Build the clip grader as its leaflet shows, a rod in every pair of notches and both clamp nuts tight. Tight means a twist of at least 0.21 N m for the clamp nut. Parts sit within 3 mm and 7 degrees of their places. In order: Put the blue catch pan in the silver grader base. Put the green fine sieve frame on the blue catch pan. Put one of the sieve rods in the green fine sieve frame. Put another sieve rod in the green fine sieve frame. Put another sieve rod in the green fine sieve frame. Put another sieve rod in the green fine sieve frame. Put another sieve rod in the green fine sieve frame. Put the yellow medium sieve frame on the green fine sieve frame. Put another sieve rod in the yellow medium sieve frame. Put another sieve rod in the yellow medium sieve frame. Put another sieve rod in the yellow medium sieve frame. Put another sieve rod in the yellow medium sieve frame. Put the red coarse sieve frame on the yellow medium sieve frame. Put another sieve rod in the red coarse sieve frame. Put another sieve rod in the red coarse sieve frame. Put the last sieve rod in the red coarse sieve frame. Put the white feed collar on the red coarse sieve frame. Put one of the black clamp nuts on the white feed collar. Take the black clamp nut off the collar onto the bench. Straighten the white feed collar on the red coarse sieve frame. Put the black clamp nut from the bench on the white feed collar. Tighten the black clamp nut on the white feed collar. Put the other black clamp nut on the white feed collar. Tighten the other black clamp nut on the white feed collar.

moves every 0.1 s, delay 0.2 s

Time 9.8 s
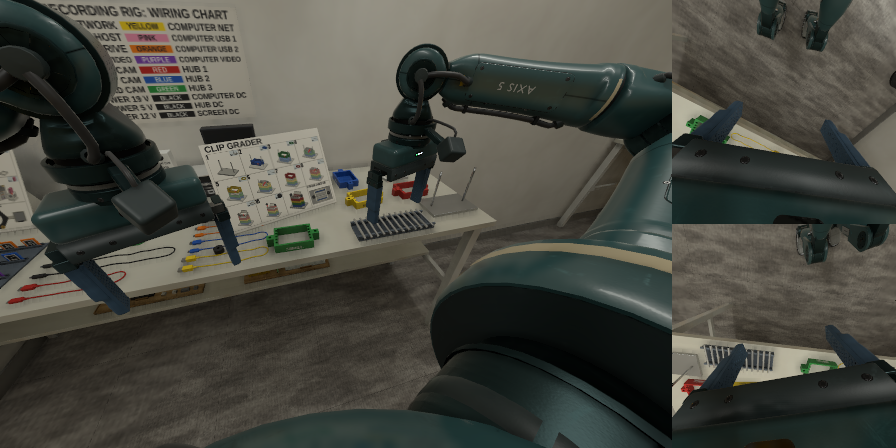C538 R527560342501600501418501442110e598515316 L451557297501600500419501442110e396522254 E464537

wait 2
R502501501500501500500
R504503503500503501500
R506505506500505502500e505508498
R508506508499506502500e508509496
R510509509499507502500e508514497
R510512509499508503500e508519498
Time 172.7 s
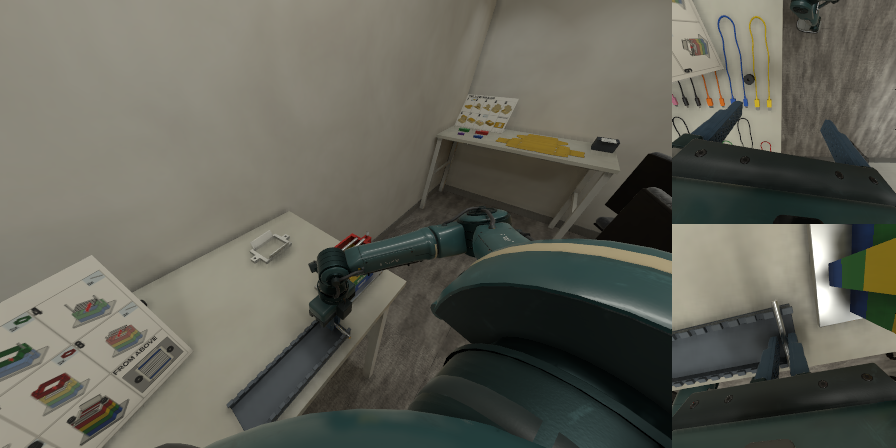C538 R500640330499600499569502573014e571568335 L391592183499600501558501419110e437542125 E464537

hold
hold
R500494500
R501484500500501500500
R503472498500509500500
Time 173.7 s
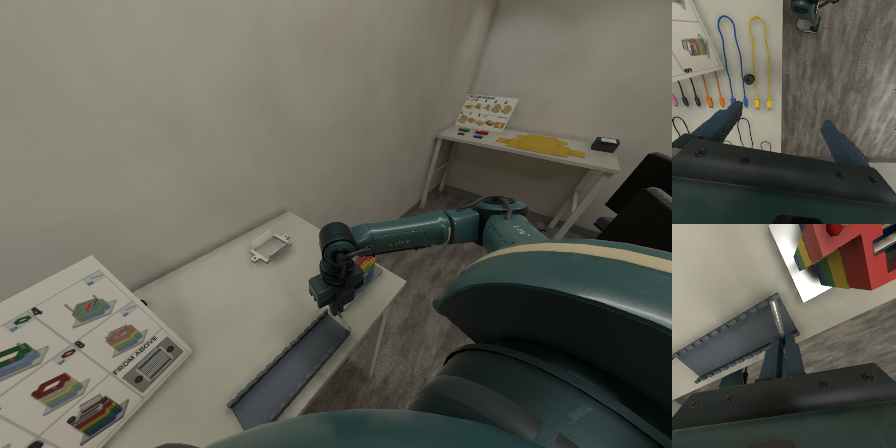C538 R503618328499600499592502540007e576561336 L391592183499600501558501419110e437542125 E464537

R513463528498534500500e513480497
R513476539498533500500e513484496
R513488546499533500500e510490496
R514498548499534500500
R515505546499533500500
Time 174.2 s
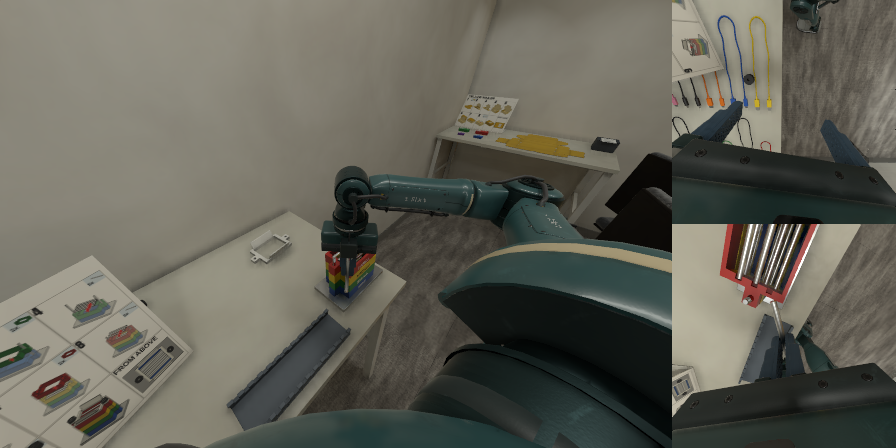C538 R509601343498600496597502478007e582553334 L391592183499600501558501419110e437542125 E464537

R515512542500531500500
R512515532500525500500
R507516517500515500500
R502512506501507500500
R500505501501503500500
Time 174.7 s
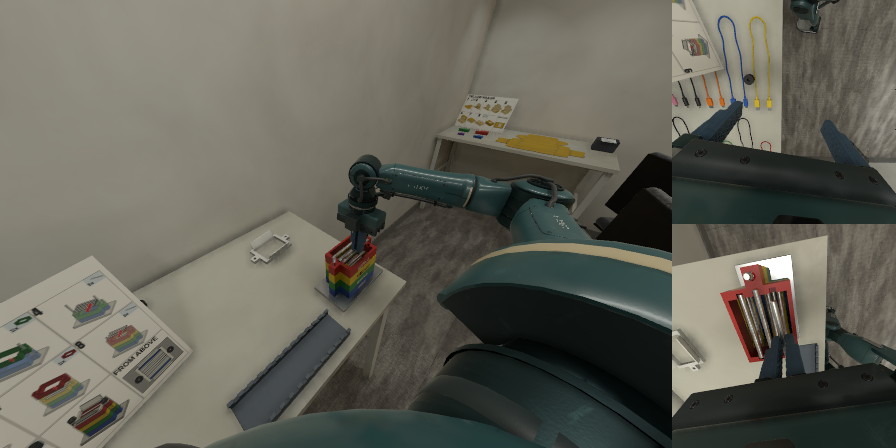C538 R515607361496600496575501434007e584553333 L391592183499600501558501419110e437542125 E464537

R500501500
hold
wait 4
R500505501
R500509502
R499509501
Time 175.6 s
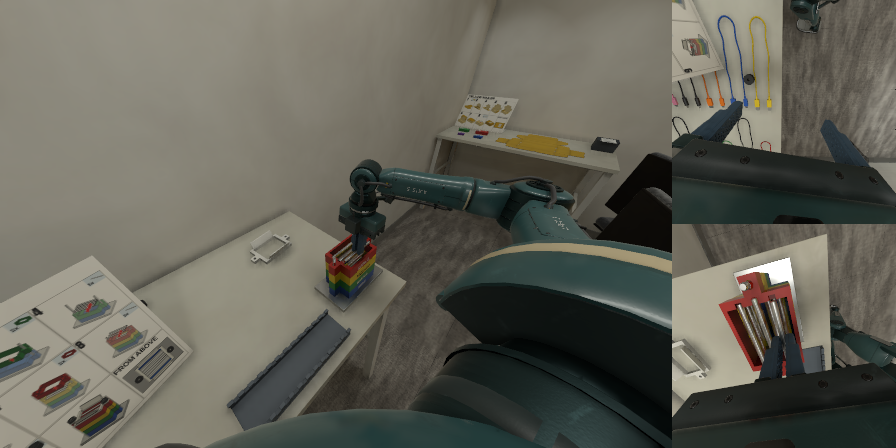C538 R515608362495600497573502432007e584554333 L391592183499600501558501419110e437542125 E464537

R499507501
R501504501
R502502502501500499500
R501503501502500498500
R499504500503499497500
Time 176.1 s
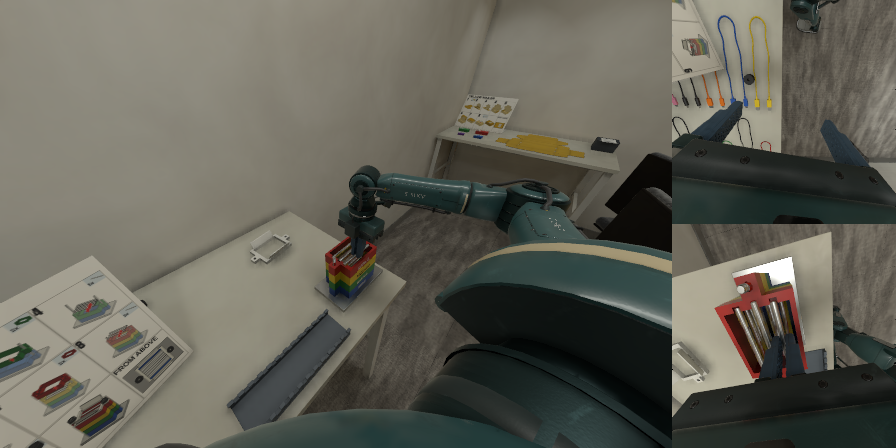C538 R515612363496600498573502432007e584555333 L391592183499600501558501419110e437542125 E464537

R499504500
R500504500
hold
hold
R500503500500500500514
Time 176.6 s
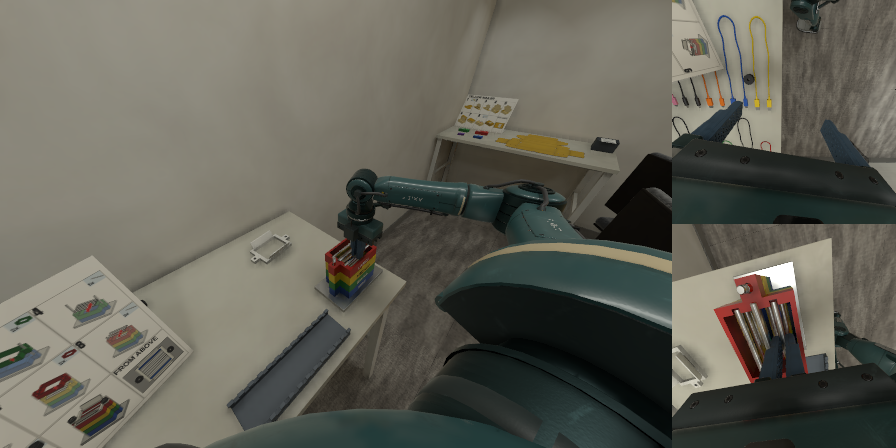C538 R515613363499600501574502432007e583555333 L391592183499600501558501419110e437542125 E464537

R500503500500500500507
hold
hold
R500497500
R500493500
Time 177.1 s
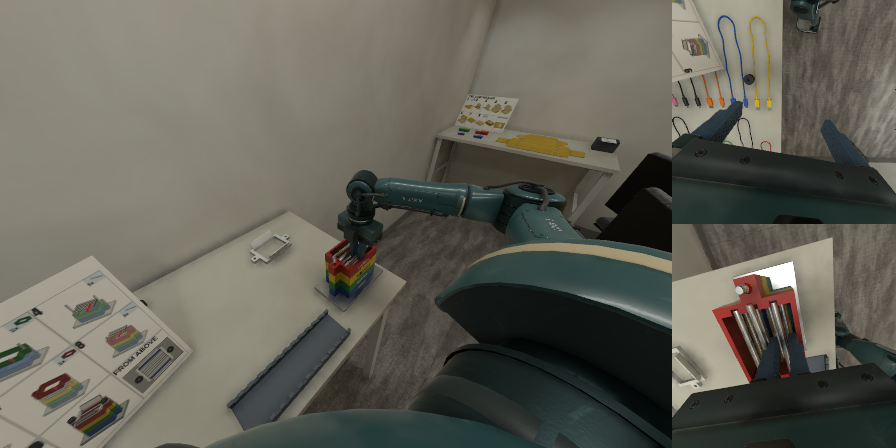C538 R515614363499600501574501432014e583555333 L391592183499600501558501419110e437542125 E464537

R500490500
R500491500
R500494501
hold
hold
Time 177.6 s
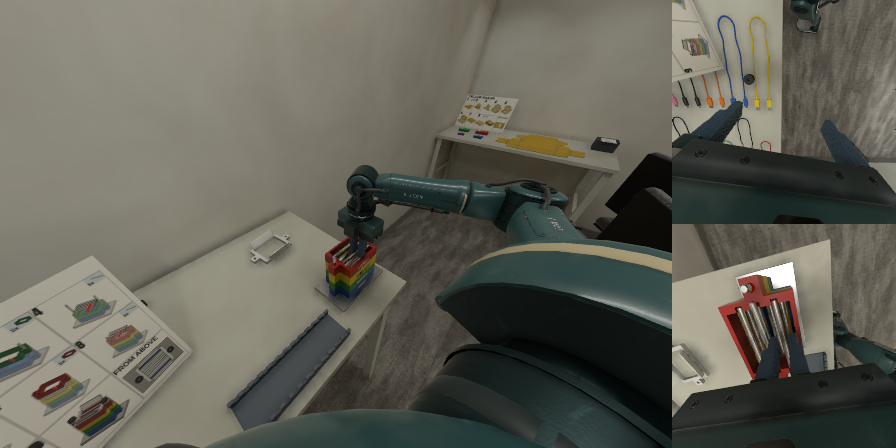C538 R515610363499600501574502432014e583554333 L391592183499600501558501419110e437542125 E464537

hold
R499497500
R499495500
R497494502
R495496505
R492500509503500497500
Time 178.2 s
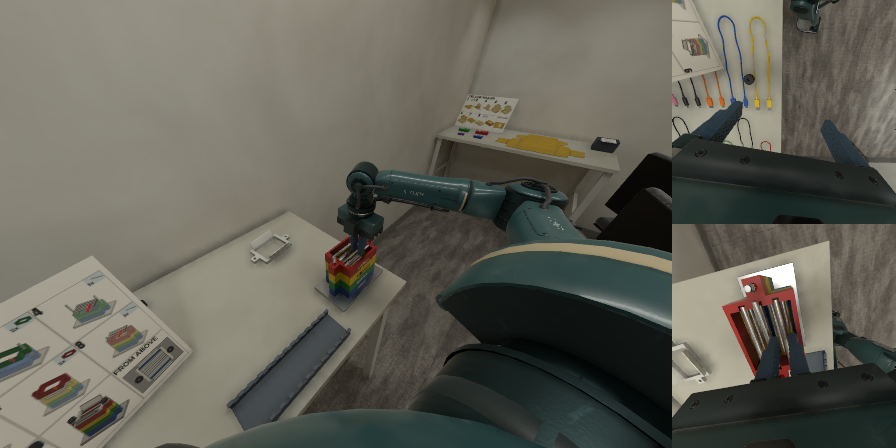C538 R515608363499600501574502432014e583554334 L391592183499600501558501419110e437542125 E464537

R491503512506501495500
R494503508504501496500
R498501503
hold
hold
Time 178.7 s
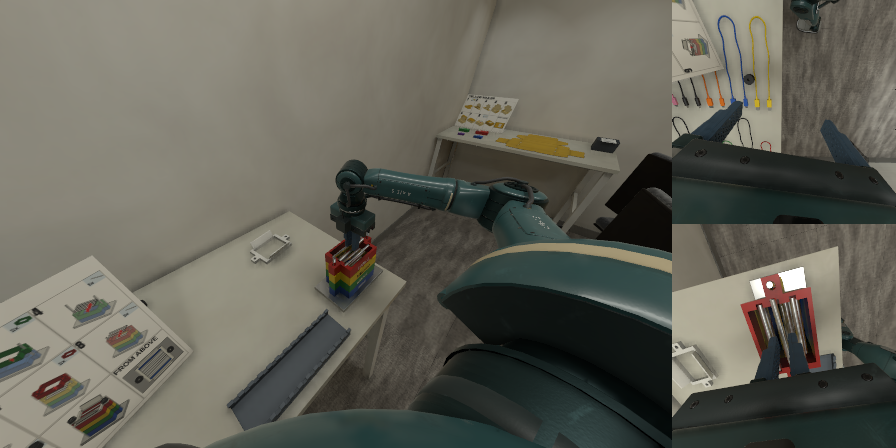C538 R512609367504600506573501432014e577556336 L391592183499600501558501419110e437542125 E464537

R500504500
R501508500
R501509500
R501507501
R500504501
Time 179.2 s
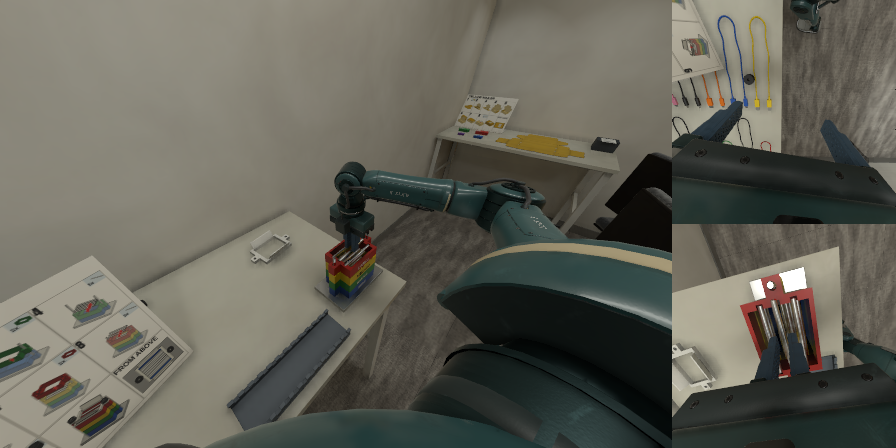C538 R512611367504600506573501432014e577556336 L391592183499600501558501419110e437542125 E464537

hold
hold
hold
R500500500500499500486
hold
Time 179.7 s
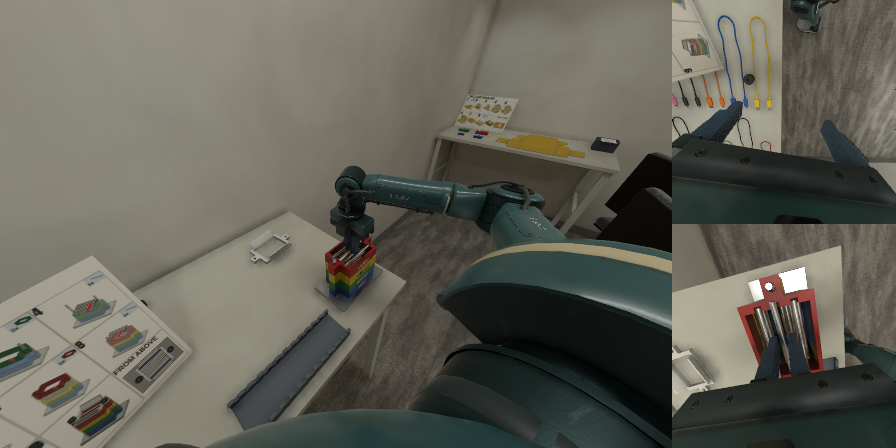C538 R512613368504600506573501432014e577557336 L391592183499600501558501419110e437542125 E464537

hold
hold
hold
R499500500
R498500499
R498499498
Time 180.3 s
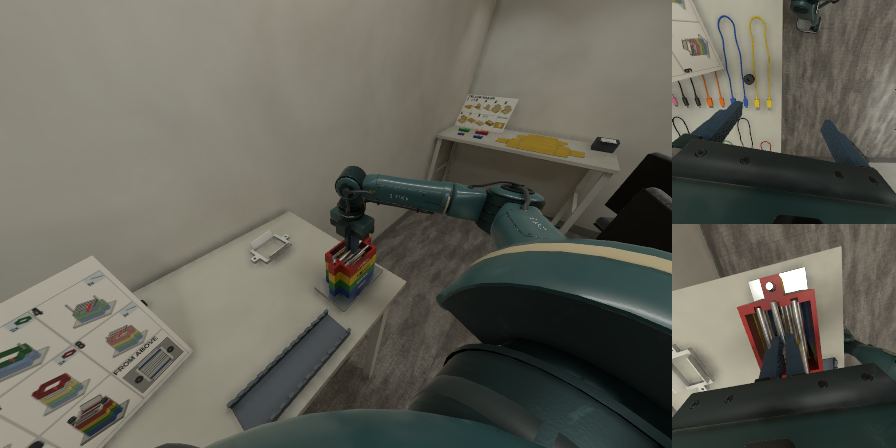C538 R512613368504600506574501432007e577557336 L391592183499600501558501419110e436542125 E464537

R498499498
hold
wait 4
R500500500500501500500
R501500499
R501501499499501502500
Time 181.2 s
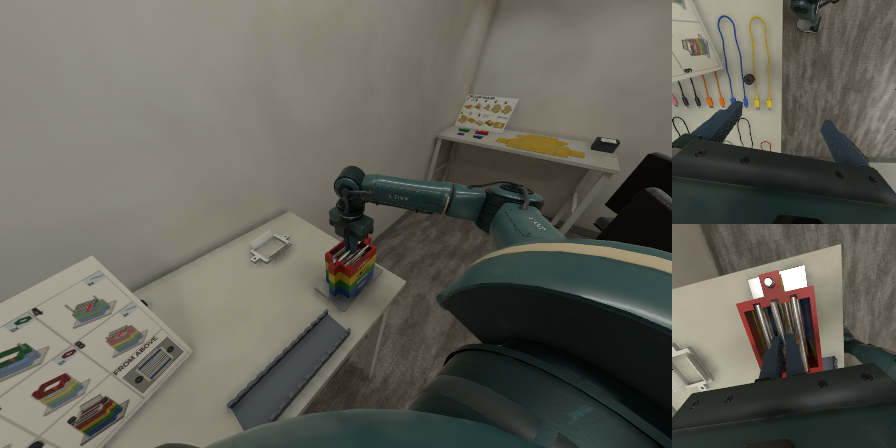C538 R511612367504600506573501432007e577557336 L391592183499600501558501419110e437542125 E464537

R501503499497500503500
R501504500496500503500
R500504500496500503500
hold
hold
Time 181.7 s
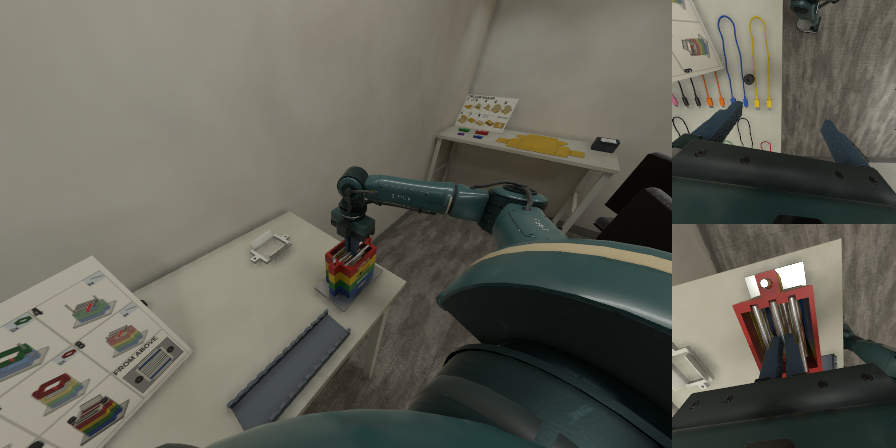C538 R512613367500600502573501432007e579557335 L391592183499600501558501419110e437542125 E464537

hold
R500501500500500500514
R500501500500500500507
hold
hold
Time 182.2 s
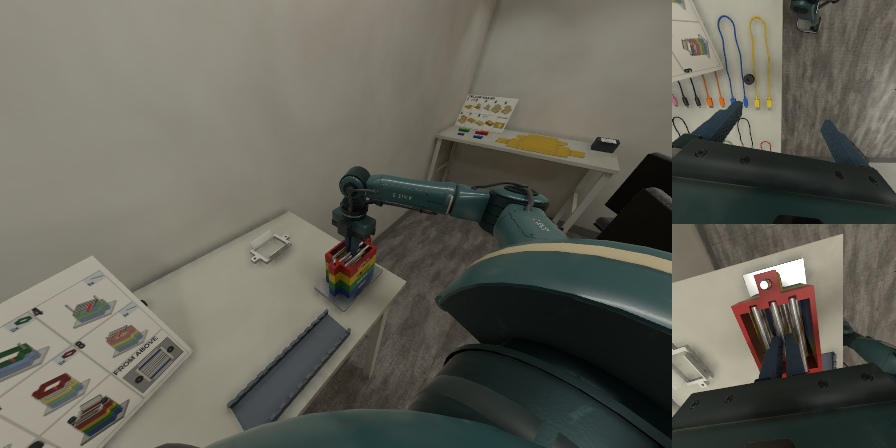C538 R512614366499600500573501432015e579557335 L391592183499600501558501419110e437542125 E464537

R500497500
R500493501
R500491501
R499491500
R499493500
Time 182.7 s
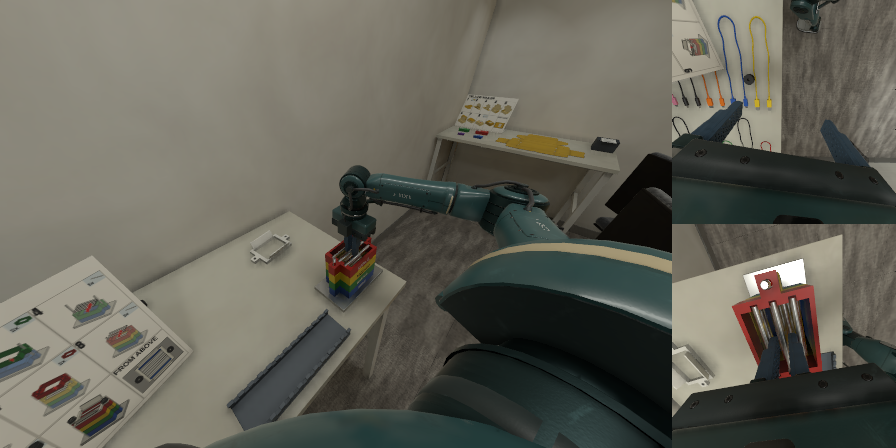C538 R512612367499600500573501432014e579556335 L391592183499600501558501419110e437542125 E464537

R500497500
hold
hold
R496499501500493500540
R490497501500485500540
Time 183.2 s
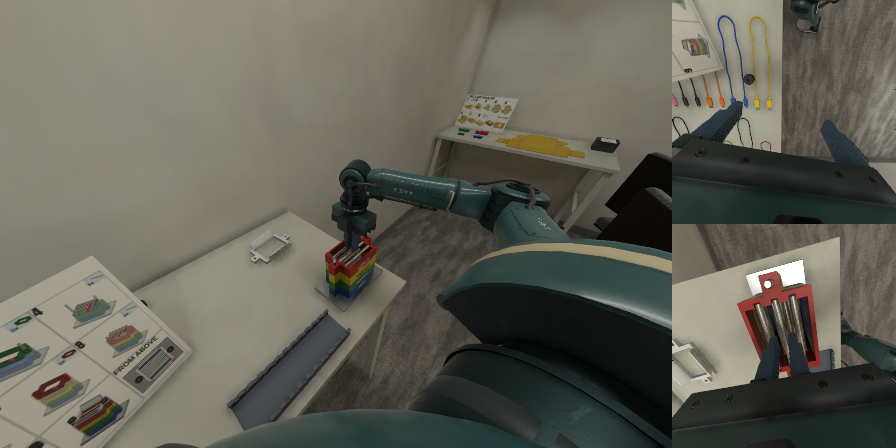C538 R511610367499600500573501432014e579556335 L391592183499600501558501419110e437542125 E464537

R483496502500476500540
R479495503500470500540
R478495503500467500540e482498508
R479495503501466500540
R478496503501465500540
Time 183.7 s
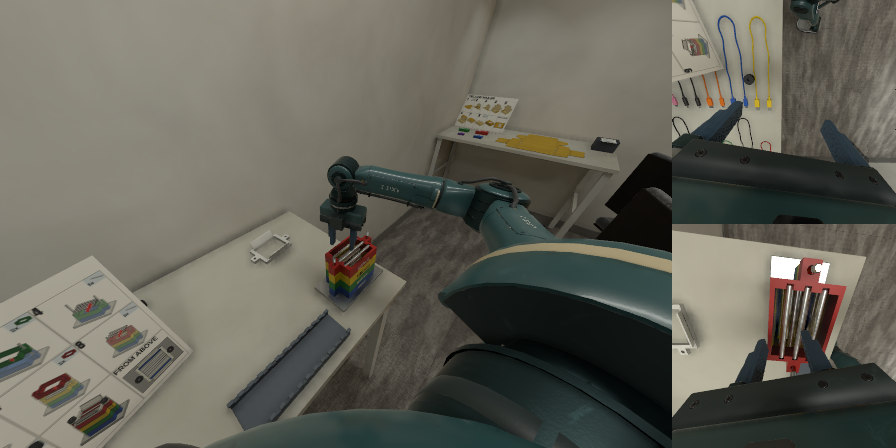C538 R502607369499600500598501478060e571556339 L391592183499600501558501419110e437542125 E464537

R478498504500465500540
R477499505500466500536
R477500504500466500500
R478503503500465500500
R478505503500465500500
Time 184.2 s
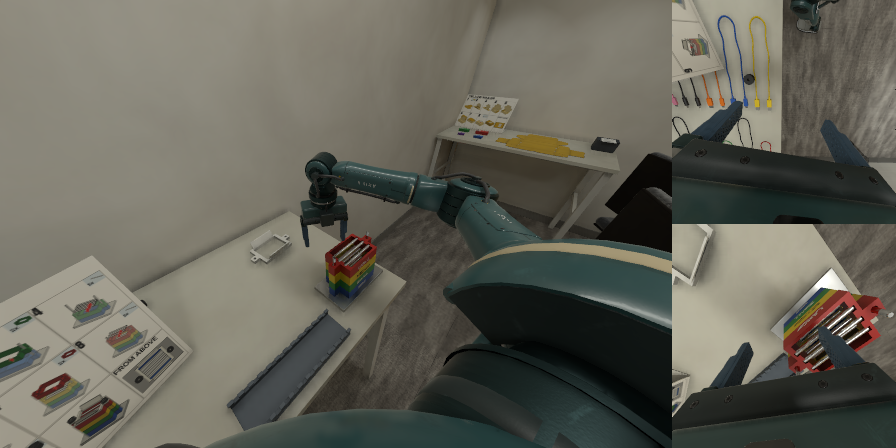C538 R490606372499600499591501542105e559556343 L391592183499600501558501419110e437542125 E464537

R479508503500465501500
R479509503500466501500
R480510502500466500500
R480511502501465500500
R481513502501465501500
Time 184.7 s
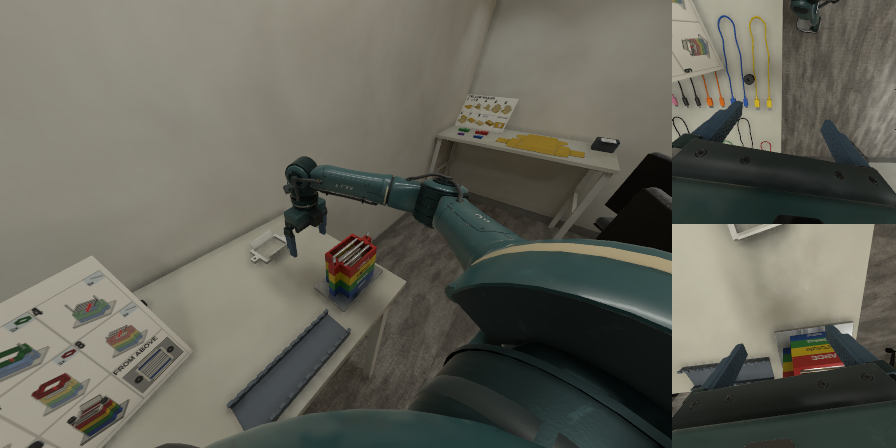C538 R479611374500600498546502589110e547558344 L391592183499600501558501419110e437542125 E464537

R482515501500465500500
R483515501500465500500
R483514501500465500500
R483515501500465500500
R483516501500465501500
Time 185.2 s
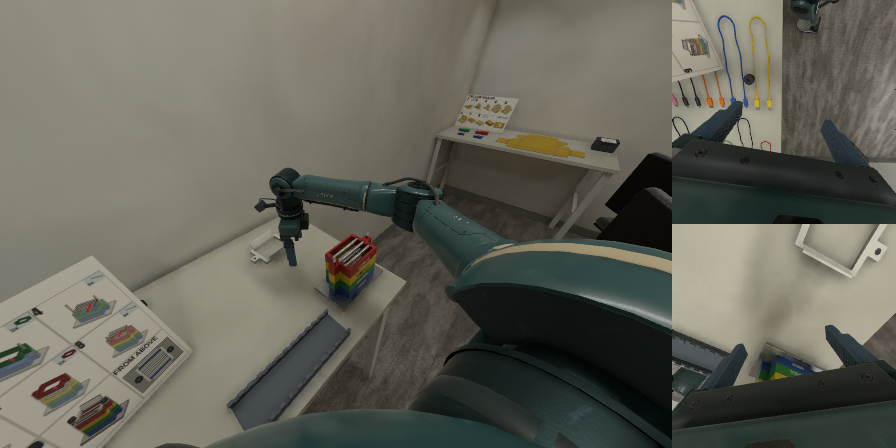C538 R470618376501600498488502599110e537559344 L391592183499600501558501419110e437542125 E464537

R484516501500467501500
R486514501500470500500
R489510501501477500500
R493506501501486500500
R497503501500493500500
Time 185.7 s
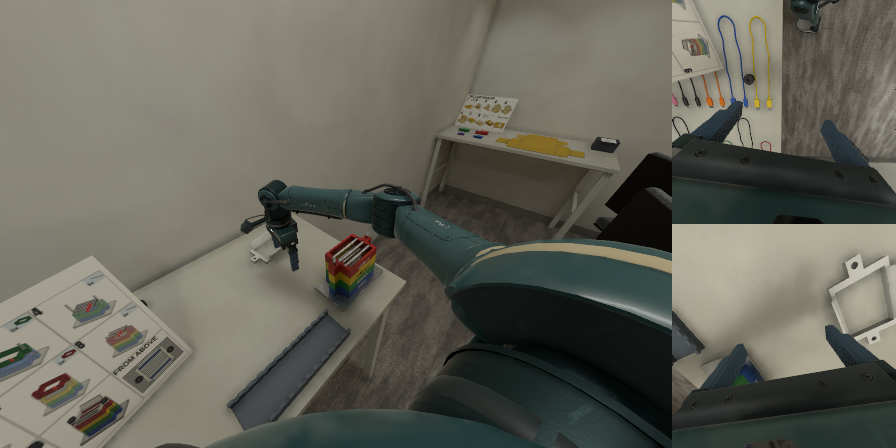C538 R461626376501600499436502577110e527561342 L391592183499600501558501419110e437542125 E464537

hold
hold
hold
R500500500 B502498503
B507492511
B515484523
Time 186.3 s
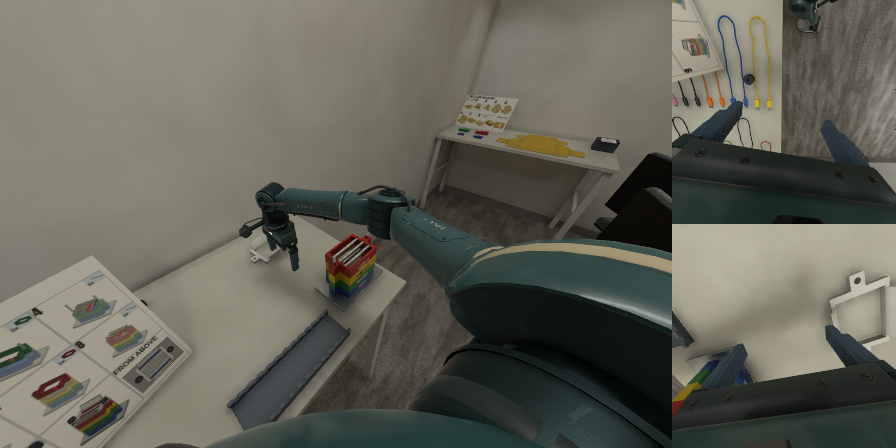C538 R460627377501600499431501572110e526562342 L391592183499600501558501419110e437542125 E464537

B522477533
B527473539
B528472541
B527473540
B523476534
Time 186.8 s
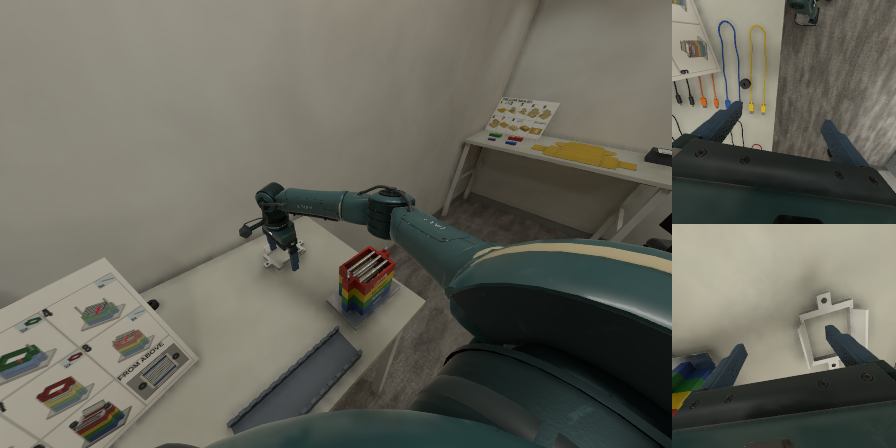C538 R460627377501600499431502573110e527562339 L391592182499600501558501419110e435542124 E464537

B517482525
B509491514
hold
hold
hold
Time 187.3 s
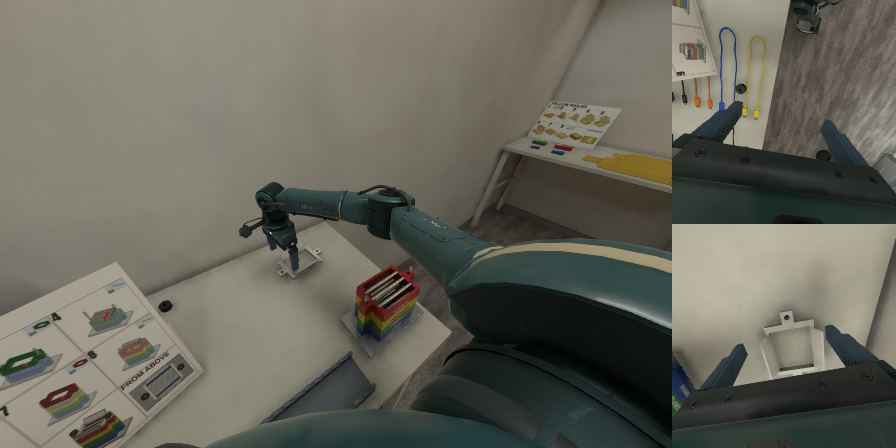C538 R460627377502600499431502573110e526562341 L391592182499600501558501419110e437542125 E464537

hold
hold
hold
R501504500
R502508500
R502507500
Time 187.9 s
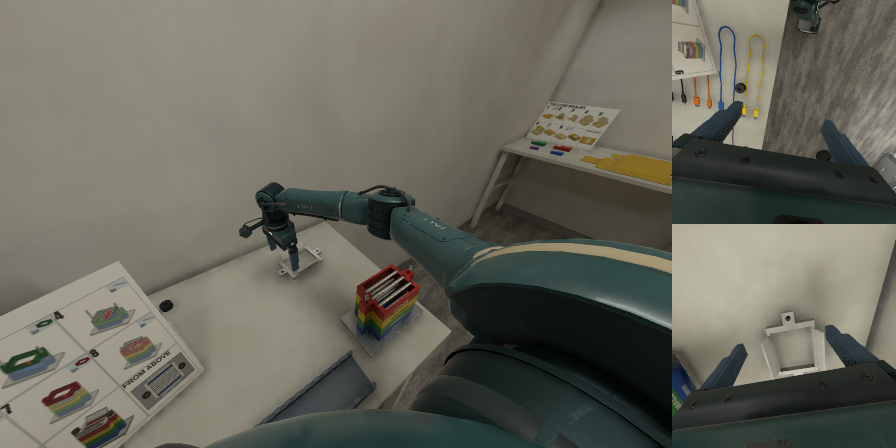C538 R460627377501600499431501573110e526562341 L391592183499600501558501419110e437542125 E464537

hold
hold
hold
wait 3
R497500504500502500500
R494500507500503500500
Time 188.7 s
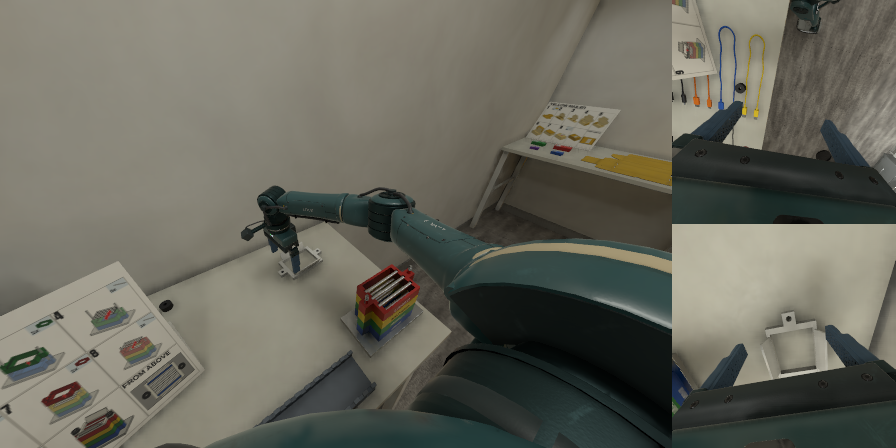C538 R460629377501600499431502573110e526563341 L391592183499600501558501419110e437542125 E464537

R494500505
hold
hold
hold
hold
hold
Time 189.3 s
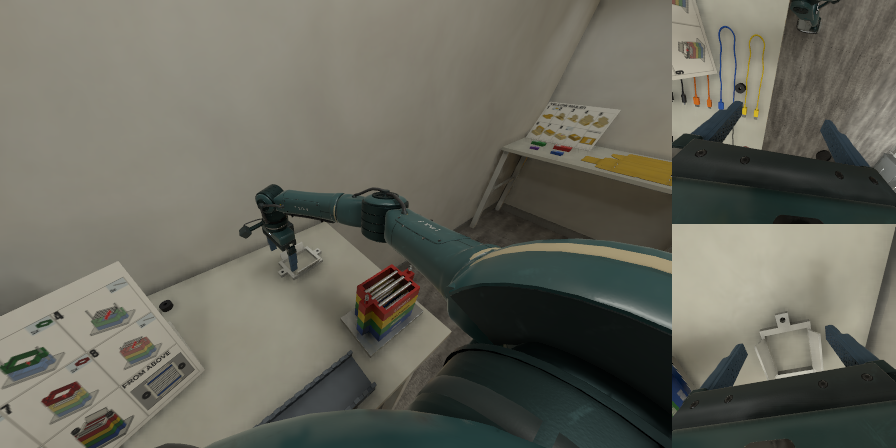C538 R459629379501600499433502574110e523562340 L391592183499600501558501419110e437542125 E464537

hold
R500510500500501500500
R500521499
R499528499
R499529500
R500524500
R501516500
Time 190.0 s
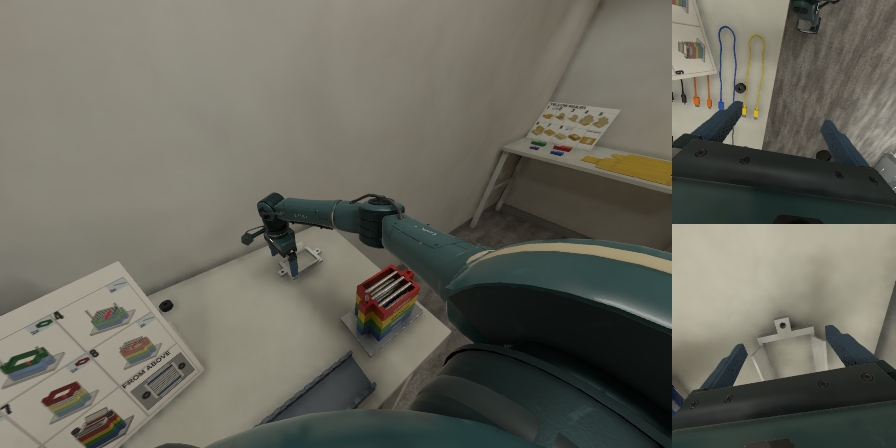C538 R458638379501600499434502575110e520567338 L391592183499600501558501419110e437542125 E464537

R501508500
hold
hold
hold
R500499500500500500465
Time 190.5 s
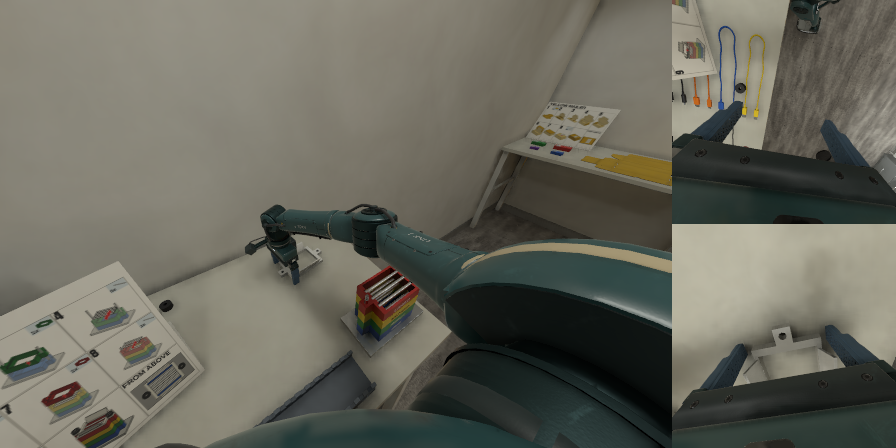C538 R459644379501600499434502575110e519569337 L391592183499600501558501419110e437542125 E464537

hold
hold
hold
hold
hold
R500497500
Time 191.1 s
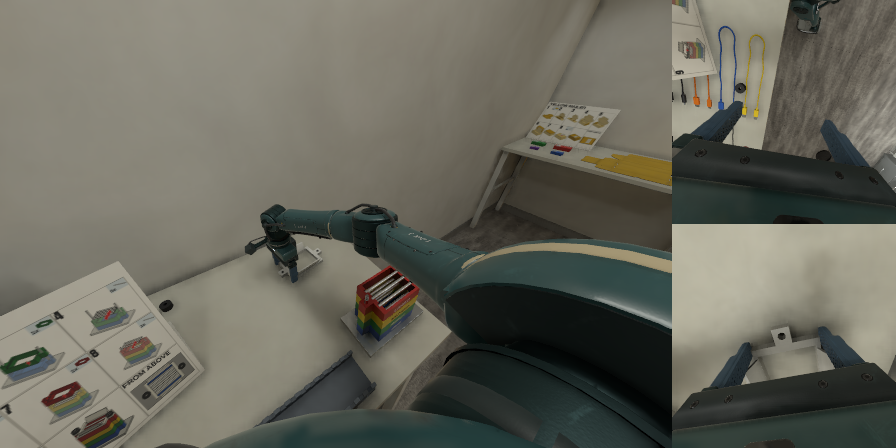C538 R459644378501600499434502575091e519569337 L391592183499600501558501419110e437542125 E464537

R500490500
R500481501
R500475501
R500476500
R500482500
R500490500
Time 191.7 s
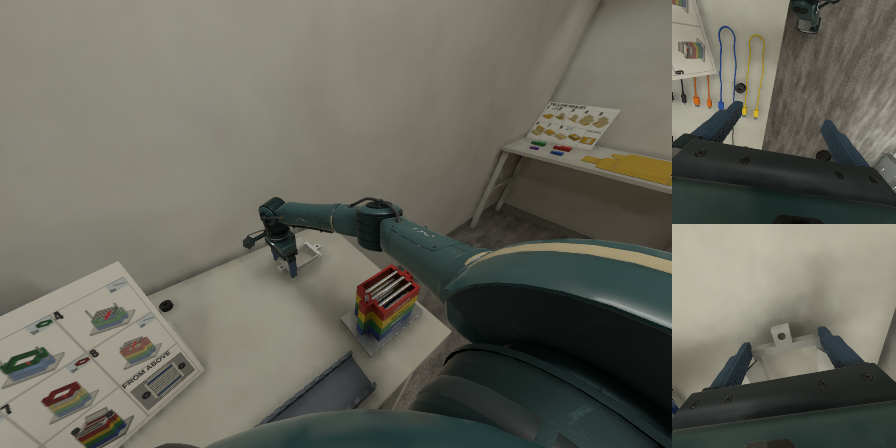C538 R459636379501600499434501575091e522565339 L391592183499600501558501419110e437542125 E464537

hold
hold
R500500499
hold
hold
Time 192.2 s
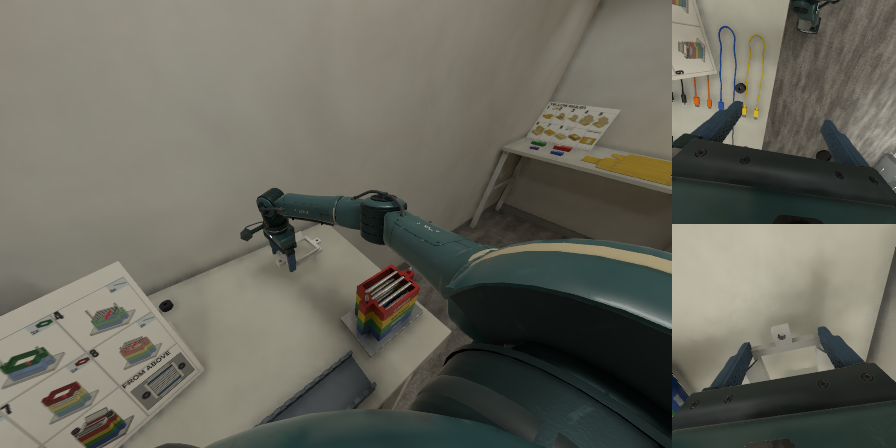C538 R459632379501600499434502575091e523563340 L391592183499600501558501419110e437542125 E464537

hold
R508494495
R517487489500501500500
R527480482500502501500
R533476476500502500500
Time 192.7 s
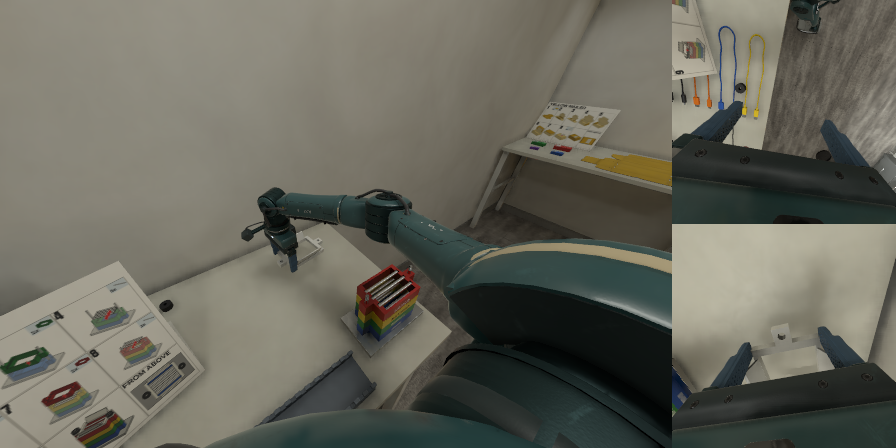C538 R462629376501600500434501575091e529563342 L391592183500600501558501419110e437542125 E464537

R537473473500502500500
R538471472499502500500
R538470473499502499500
R537471473499502499500
R538472472499503500500
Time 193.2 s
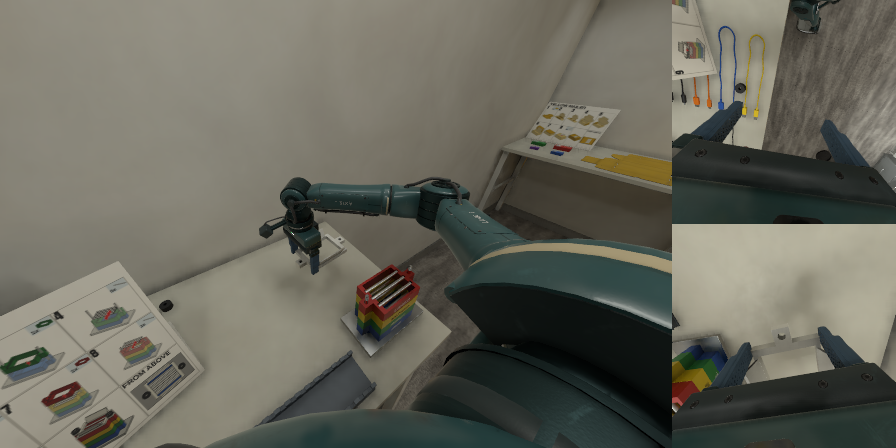C538 R482615362501600500437500578091e555557343 L391592183500600501558501419110e436542125 E464537

R538473471
R539475470499502499500
R539478470499502499500
R540482471500502499500
R542485472500502500500
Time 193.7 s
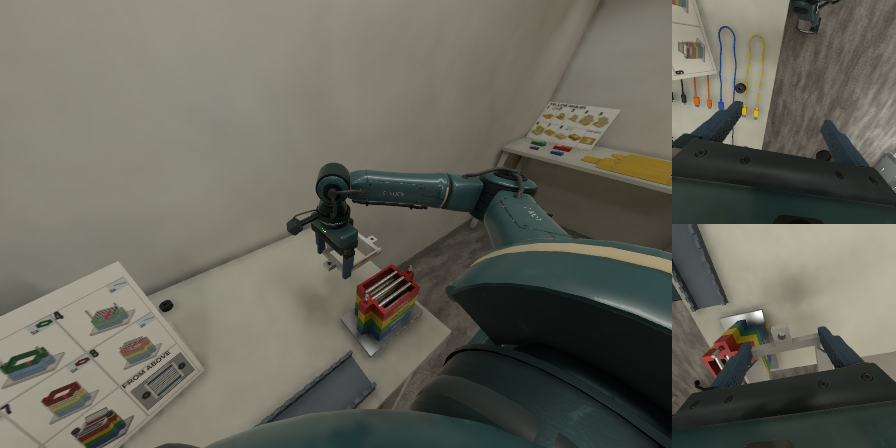C538 R505600344501600500441500580091e578550337 L391592183500600501558501419110e437542125 E464537

R541495474499502500500
R538505476499502499500
R526511484
R513513492
R504508497
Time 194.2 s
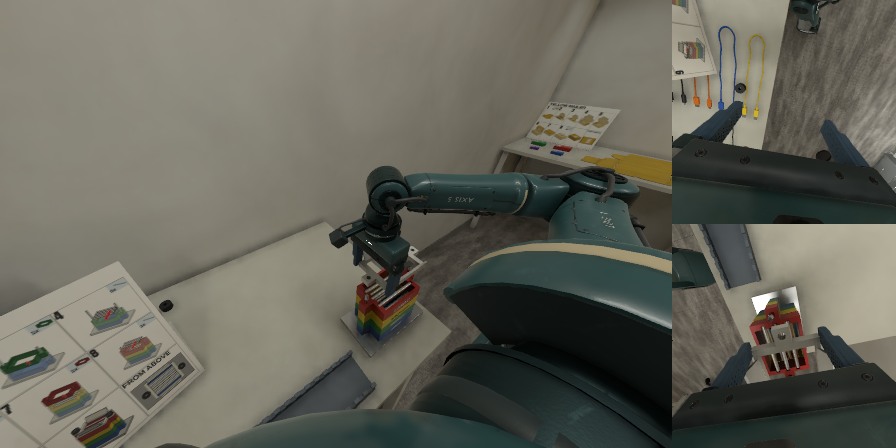C538 R522600333501600500443501582091e597544324 L391592183499600501558501419110e436542125 E464537

hold
hold
hold
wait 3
R496501498
R492503495
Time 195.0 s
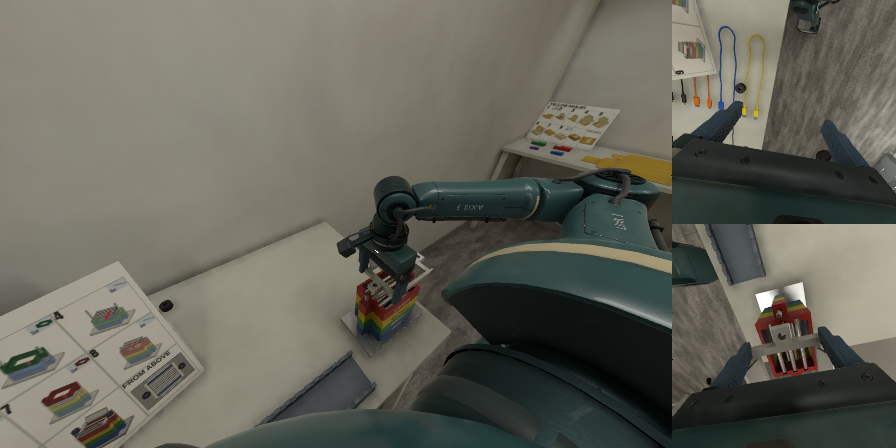C538 R524602332501600499443501582091e598544323 L391592183499600501558501419110e437542125 E464537

R491504494
R492503494500500501500
R495503496
R498504499
R499504500
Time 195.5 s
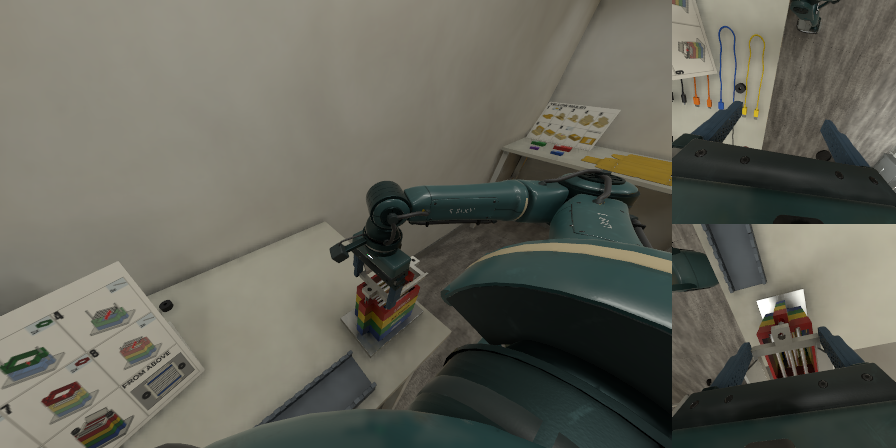C538 R520603330500600500443501582091e595546325 L391592183499600501558501419110e437542125 E464537

R499503499
R499503499
R499504499
hold
hold
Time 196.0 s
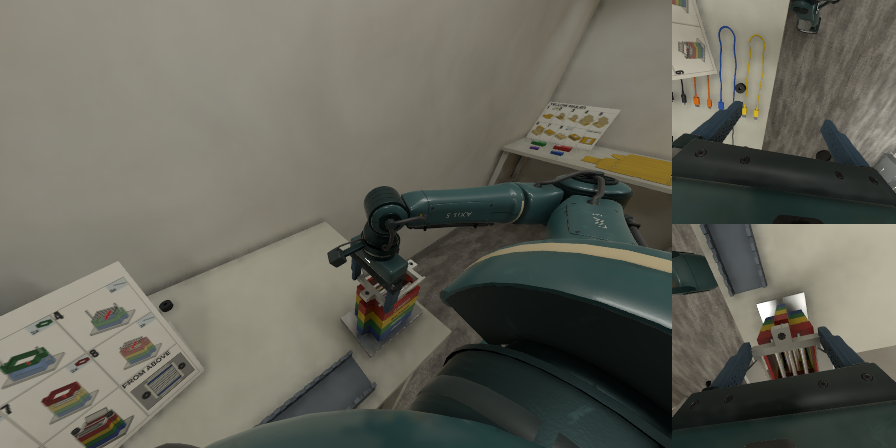C538 R519605329500600500443501582091e594547326 L391592183499600501558501419110e437542125 E464537

hold
R499507500
R498513500
R498513500
R498513499
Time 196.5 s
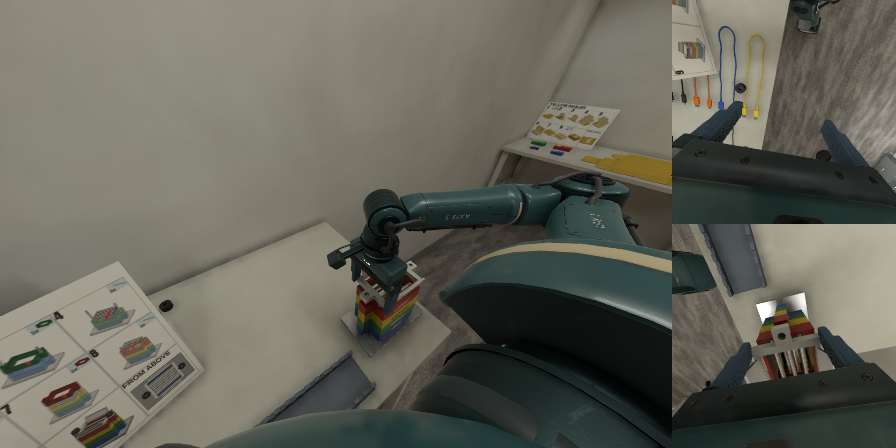C538 R519608329501600500443501582091e594548326 L391592183499600501558501419110e436542125 E464537

R498513499499500500500
hold
hold
hold
hold
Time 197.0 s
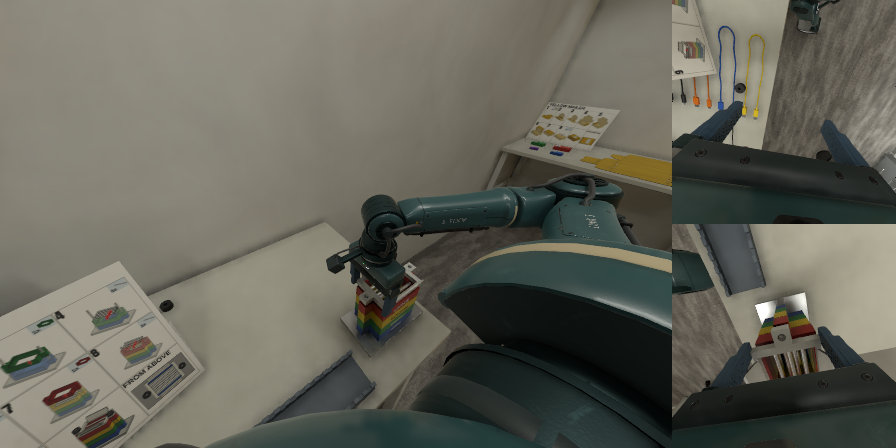C537 R519608330501600500443500582091e593548327 L391592183499600501558501419110e436542126 E464537

hold
R499507500
R500503500
R500500500
R500499501
hold
R500499500
hold
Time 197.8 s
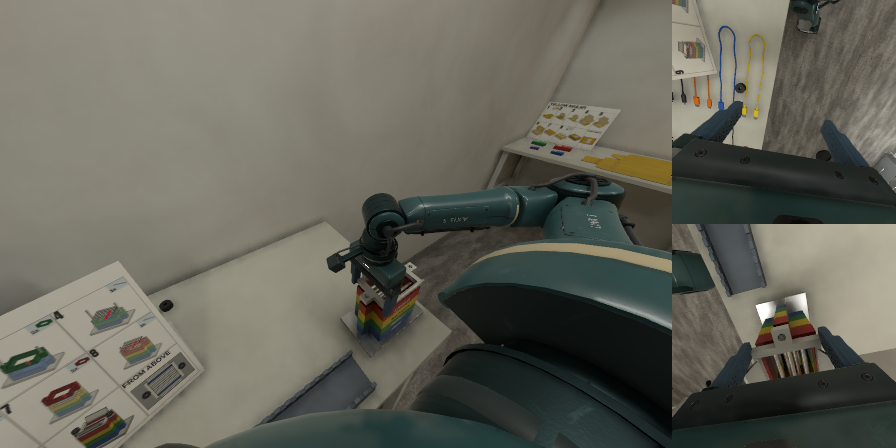C538 R519608329501600499443501582091e594548326 L391592183499600501558501419110e437542125 E464537

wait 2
R501500500
R502500500
R501502500
R500503500
R500504500
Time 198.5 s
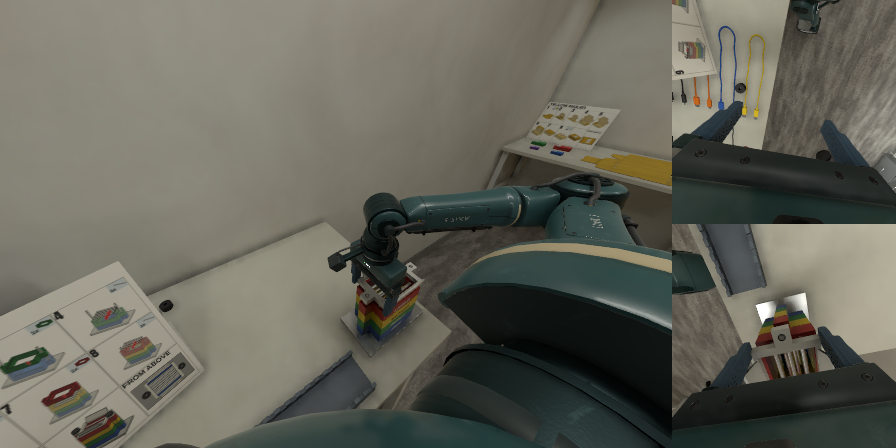C538 R520608329501600499443501582091e595547326 L391592183499600501558501419110e437542125 E464537

R501505499
R500505499
R500504500
R500503500
hold
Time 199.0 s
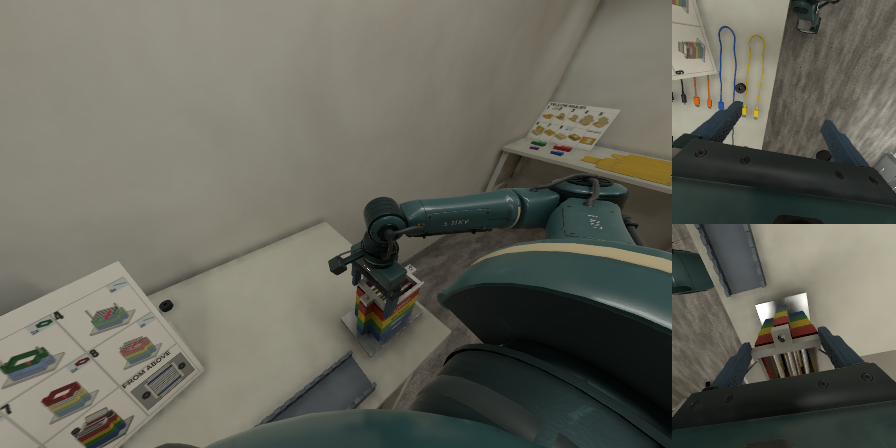C538 R519610329501600499443501582091e594548326 L391592183499600501558501419110e437542125 E464537

hold
hold
R500500500500500500519
hold
hold
hold
